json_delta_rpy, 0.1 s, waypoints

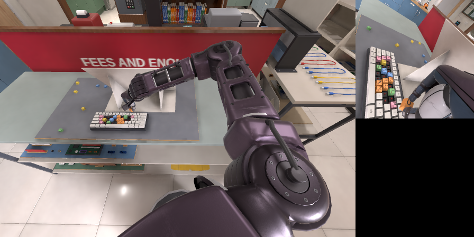R 558 -81 163, 6 7 -100, 96 28 8, 5, tips 13 26 105, 13 49 106, 6 37 55, -9 35 48, -18 35 44. Base. Head -34 54. Camera 112 -43 624, 49 -32 -81, -55 -83 0

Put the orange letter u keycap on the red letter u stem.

{"arm": {"position": {"x": 39.8, "y": 29.3, "z": -32.7}, "rotation": {"roll": 1.8, "pitch": -2.0, "yaw": -10.5}, "grip": 0.00, "thumb": {"thumb_x": 1.0, "thumb_y": 8.1, "thumb_z": -2.0}, "index": {"index_x": 1.4, "index_y": -7.2, "index_z": -2.4}, "middle": {"middle_x": -0.1, "middle_y": -0.1, "middle_z": 0.2}, "ring": {"ring_x": 0.3, "ring_y": -0.3, "ring_z": 0.2}, "little": {"little_x": 0.6, "little_y": -1.4, "little_z": 0.3}}, "base": {"forward": 0.2, "left": 0.1, "turn_left": 0.0}, "head": {"pan": 0.4, "tilt": 0.1}}
